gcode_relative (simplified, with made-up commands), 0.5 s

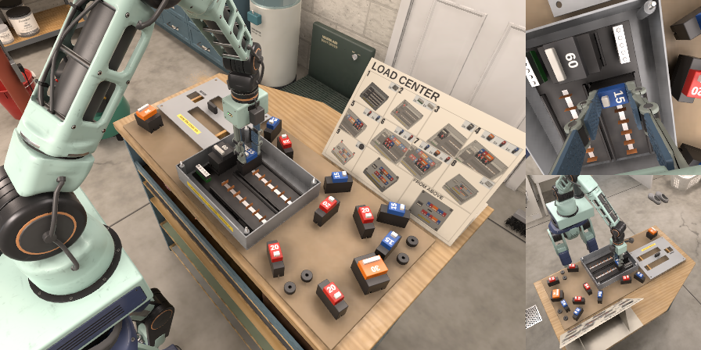R 496 112 90, 0 -1 -100, 100 1 0, 37. Base. Camera 80 -432 774, 43 50 -75, 75 -66 -1

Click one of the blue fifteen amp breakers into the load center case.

G91 G1 X0.9 Y-0.3 Z1.0 A0.0 B0.2 C-0.1 S49.3
